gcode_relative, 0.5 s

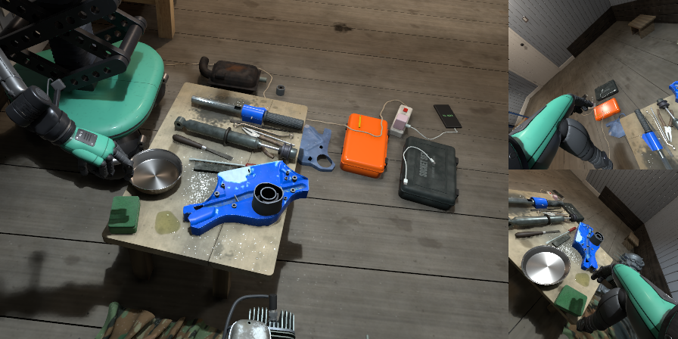R 261 -576 168, 0 1 -100, 100 8 0, 81, tips 15 1 125, 24 95 126, 6 98 125, -10 40 65, -21 39 59. L 592 -76 426, 0 0 -100, -100 0 0, 96, tips 15 12 123, 21 -106 124, 4 -106 125, -13 -107 122, -28 -104 102. Camera 590 -1219 929, 1 68 -74, 99 8 8

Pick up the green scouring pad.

T1 G91 G1 X25.5 Y-0.9 Z-73.1 A-0.2 B0.2 C2.2 S88.1
T1 M100 (thumb) 0.1 -1.8 0.1
T1 M100 (index) 0.0 1.9 -0.4
T1 M100 (middle) 1.0 0.3 0.0
T1 M100 (ring) 0.8 -0.1 0.0
T1 M100 (little) 0.5 0.0 0.0
